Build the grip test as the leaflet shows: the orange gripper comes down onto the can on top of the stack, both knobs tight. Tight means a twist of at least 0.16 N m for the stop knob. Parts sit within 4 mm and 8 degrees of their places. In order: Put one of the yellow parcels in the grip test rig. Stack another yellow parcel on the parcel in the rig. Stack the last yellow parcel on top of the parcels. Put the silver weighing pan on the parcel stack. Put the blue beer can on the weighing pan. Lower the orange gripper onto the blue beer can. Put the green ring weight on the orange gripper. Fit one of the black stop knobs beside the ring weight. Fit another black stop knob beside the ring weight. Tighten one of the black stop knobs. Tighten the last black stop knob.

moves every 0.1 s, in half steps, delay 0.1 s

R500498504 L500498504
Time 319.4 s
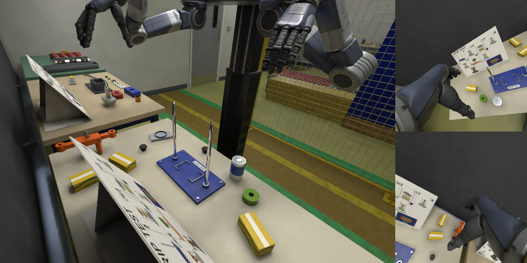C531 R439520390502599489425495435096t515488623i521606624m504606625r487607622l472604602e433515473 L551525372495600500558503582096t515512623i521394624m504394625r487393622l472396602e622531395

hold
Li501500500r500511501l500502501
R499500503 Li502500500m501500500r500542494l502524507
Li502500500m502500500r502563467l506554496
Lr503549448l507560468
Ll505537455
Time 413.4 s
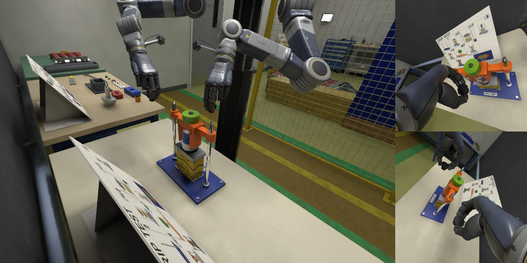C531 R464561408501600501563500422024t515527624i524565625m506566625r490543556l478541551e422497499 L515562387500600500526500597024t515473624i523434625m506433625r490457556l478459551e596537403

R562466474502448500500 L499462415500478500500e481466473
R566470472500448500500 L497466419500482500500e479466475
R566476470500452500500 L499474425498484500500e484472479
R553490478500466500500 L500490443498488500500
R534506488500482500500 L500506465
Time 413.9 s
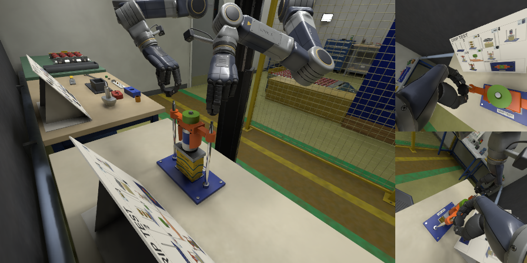C531 R480555400501600502590500457024t515527624i524565625m506566625r490543556l478541551e426498478 L514555365500600501510499600024t515473624i523434625m506433625r490457556l478459551e591529397

R517508495 L499508486
hold
R501500504500500498500 L503498504
hold
R500498500500500500500
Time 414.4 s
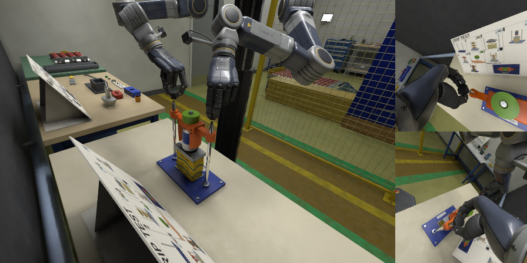C531 R482556399502600502592499460024t515527624i524565625m506566625r490543556l478541551e427500476 L513556364500600500510500600024t515473624i523434625m506433625r490457556l478459551e591530397

R502498500
R502502502499500504500 L502502502498498502500
R503506504497500507500 L502506502
R503508504497500507500 L502508502498500502500
R503508504 L500510502
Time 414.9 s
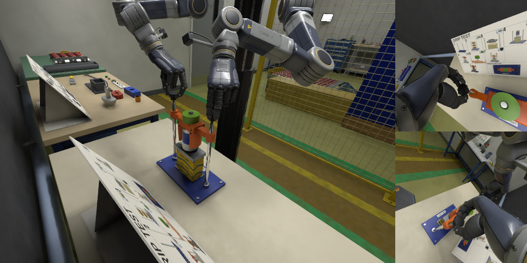C531 R482557399498600501592502460024t515527624i524565625m506566625r490543556l478541551e427499476 L514557363499600499509501600024t515473624i523434625m506433625r490457556l478459551e592531398

R503508504 L500510502
R502508502 L502508502
R500510502e501498496 L502508502
R500508502e501498496 L502508502
R500504502 L502506502
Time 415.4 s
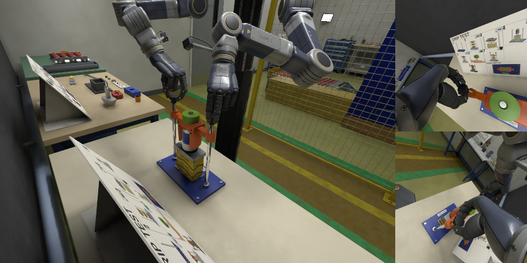C531 R482560399498600501592502460024t515527624i524566625m506566625r490543556l478541551e427499476 L513560363498600499509501600024t515473624i523434625m506434625r490457556l478459551e592532399

hold
hold
R500500502500524500500t503517495i498490497m500492497 L502500500502524498500
R500498500498548498500e487482531 L500498500501548496500t500484495m501508497e536492496
R498498500498558498500e487458527 L502498500502556498500
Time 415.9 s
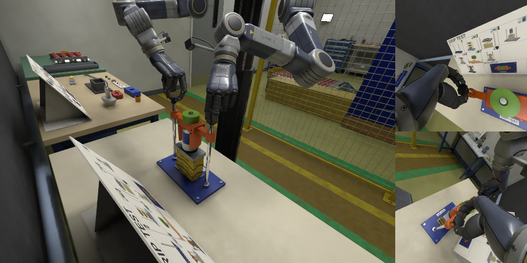C531 R482560399499600501583501444024t515527624i523566625m506566625r490543556l478541551e426498479 L513560363500600500526500596024t515473624i523434625m506434625r490457556l478459551e596531398

R498498502500560498500 L502498500500560500500
R500498502500562500500 L502498500500560502500
R500498502500560500500e504426489 L502498500500558502500
R500498502500556500500 L502498500500556500500
R500498502500554500500 L502498500500556500500e524484496
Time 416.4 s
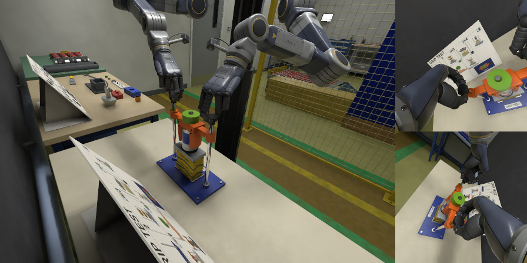C531 R482560399500600501536501407024t515527624i523566625m506566625r490543556l478541551e425481480 L513560363500600501577499564024t514473624i523434625m507434625r490457556l478459551e606530399

R502500502500554500500 L502498500500554502500
R502500502500562500500 L502498500498560502500
R502498502500576500500 L502498500500576500500
R502498500500588502500e522546443 L502498500500588500500e485462474
R502498500500596502500e535540423 L502498500500596500500
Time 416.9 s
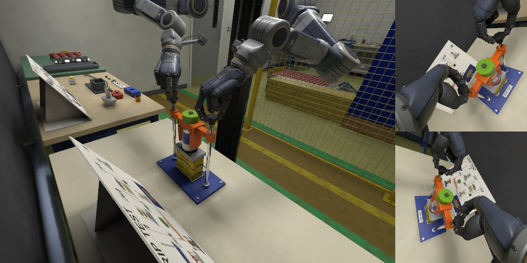C531 R482560399500600501477501403024t515527624i523566625m506566625r490543556l478541551e428489472 L514560363501600500600499509024t515473624i523434625m507434625r490457556l478459551e608524396

R502498500500600502500e547534412 L502500500500600500500
R500498500500602500500t501518494 L502498500500602502500
R500498500500604500500e565538419 L502498498500604502500
R500498502500590502500e559520432 L500498500500590500500
R502498502502568502500t502516496i499492498m500494498e547486447 L500498500500568500500t500486497i499508498m499507498e415448491
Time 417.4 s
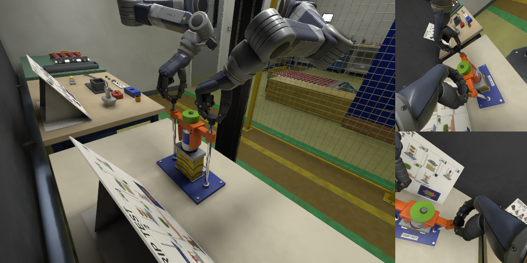C531 R482560399501600499408501460024t514526624i523565625m506566625r490543556l478541551e442499451 L514560363500600500567500426024t515473624i524433625m507433625r490457556l478459551e587513389

R502498502502542502500t501507499i500497499m500497499e530468464 L500498502500540500500t499494499i500503499m500503499
Rt501499500i500501500m500501500 L500498502t500501500i500499500m500499500
R502498502502482500500t501498500i500502500m500502500e492468503 L500498502500484498500t499502500i500498500m500498500
R500498502502452500500t501497500i499503500m500503500 L500498502500454498500t499503500i499498500m500497500
R500498502500424500500t501496500i500504500m500503500 L503500504498424500500t499504500i499497500m500496500
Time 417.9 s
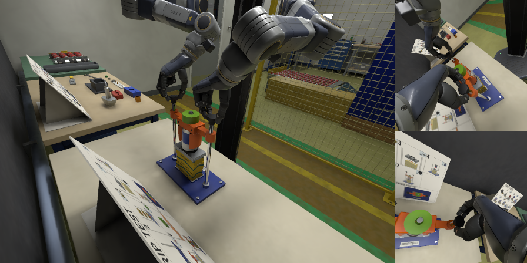C531 R482560399500600501411501454030t514523624i523568625m506569625r490543556l478541551e443490449 L513560363501600500572499431030t515475624i524430626m507430625r490457556l478459551e587511389

R503500504500402498500t501494500i500507500m500506500r500499504l500500502 L503500504498402500500t500506500i500494500m500495500r500501504l500500502e603546516
R501498506500396498500t501496500m500505500l500499503 L501496504500396502500t500505500m500496500l500501503
R499498506500398500500r500498507l501498506e448470585 L501496506500400502500i500497500r500502507l501502506
R501498504498404500500l500499504e459464579 L499498506500406502500e542542529
R500498502498412498500m500501500r500500503l500500503 L499500504500412502500r500500503l500500503e510558535
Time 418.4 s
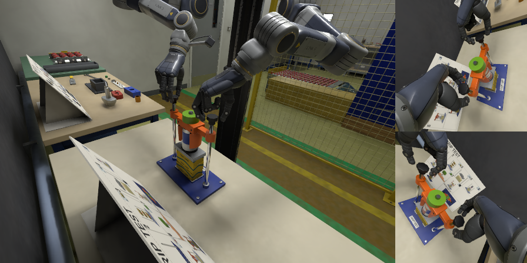C531 R483560399499600501476501403040t515518624i523574625m506574625r490540563l478540556e429482469 L514560363500600500600500508041t515481624i523425626m507425625r490459563l479461557e609523395

R500500502500418498500r500500502l500500502 L500500502502416500500r500500502l500500502
R498500500500428498500r500500502 L500498500500426500500r500500502
R500498500500442498500l500500502 L500500502500442500500
R500496500500452498500i501500500r500500502e505474503 L502500502500452500500r500500501l500500501
R500496498498454500500l501500501e492520512 L502500502500454500500
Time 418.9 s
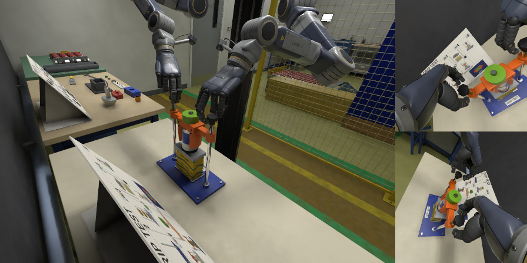C531 R482560399499600501538502408041t515518624i523574625m506575625r490541565l478540559e428470476 L513560363499600500575500566041t515481624i523425626m507425625r490459565l478461559e607530399

R500498500498454500500l501499501e478568524 L501498504500454500500
R502500502500448500500e478610524 L498498502500450498500
R500500502500438500500e487632521 L498500502500440498500
R500498502500430498500e506630501 L500500502500430500500
R500498502500422500500e522602474 L500500502500422500500
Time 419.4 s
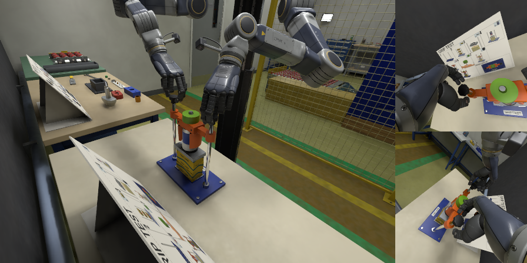C531 R482559399500600500580500440041t515518624i524574625m506575625r490541566l479539560e425498480 L513560363499600500530500595041t515481624i523425626m507425625r490459566l478461559e597532399

R503502504500406502500 L502502502502408500500e415484491
R502502502500398502500t500506500i500494500m500494500 L502500500502402500500t500495500i500506500m500506500
R502498500500414500500t500512500i500488500m500488500 L502498500500416498500t500489500i500512500m500512500
R502498502500440500500t500511500i500488500m500488500 L501498504500438498500t500489500i500513500m500512500
R502498502500468502500t500510500i499498500m500495500 L503496504500468500500t500496501i500506500m500506500
